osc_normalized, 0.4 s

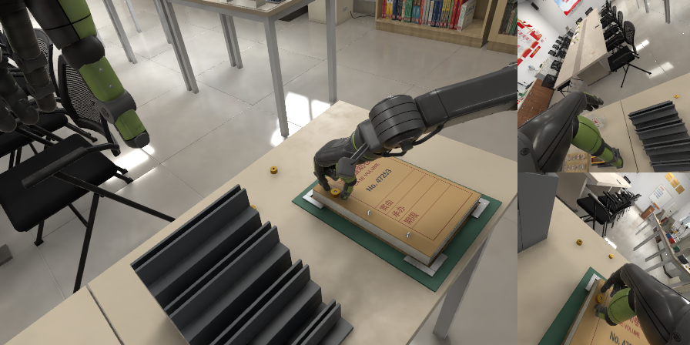R 484 -331 46, 0 -1 -100, 98 -21 0, 13, tips 15 27 124, 15 67 125, 6 43 74, -10 40 66, -21 39 59. L 515 29 450, 0 0 -100, -100 0 0, 96, tips 15 12 123, 21 -106 124, 4 -106 125, -13 -107 122, -28 -104 102. Camera 270 132 567, 49 -57 -66, -83 -53 -16

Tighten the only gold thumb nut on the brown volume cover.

[0.004, -0.005, -0.004, 0.000, 0.000, 0.000, 0.89, -0.002, 0.040, 0.002, 0.001, -0.026, 0.000, 0.000, 0.000, 0.000, 0.000, 0.000, 0.000, 0.000, 0.000, 0.000, 0.000, 0.000, 0.000, 0.000, 0.000, 0.000, -1.00, 0.000, 0.000, 0.000, 0.000, 0.000, 0.000, 0.000, 0.000, 0.000, 0.000, 0.000, 0.000, 0.000, 0.000, 0.000]
